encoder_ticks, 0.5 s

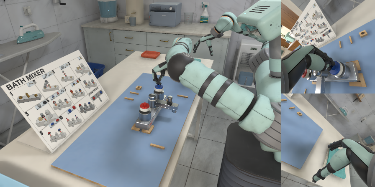R joints 139 132 -98 131 -122 96 -170, 403 -427 189, 0 0 -100, 98 -20 0, 81, tips 13 -10 103, 20 89 104, 6 90 105. L joints 127 17 -85 75 119 -121 154, 551 -93 131, 1 0 -100, -87 -50 -1, 0, tips 13 -46 100, 21 -39 104, 4 -34 100. Torso joints 132. Base. Camera 264 759 587, 36 -79 -50, -92 -40 -3
3634,3550,929,3541,661,3140,115,81,13,-10,103,20,89,104,6,90,105,3490,2245,1083,2903,3398,667,3795,0,13,-46,100,21,-39,104,4,-34,100,132,0,0,2048

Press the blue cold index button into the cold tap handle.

3635,3549,932,3542,661,3143,116,81,13,-10,104,20,89,105,6,90,106,3483,2245,1081,2903,3392,672,3793,0,15,-60,93,17,-30,99,4,-30,98,132,0,0,2048
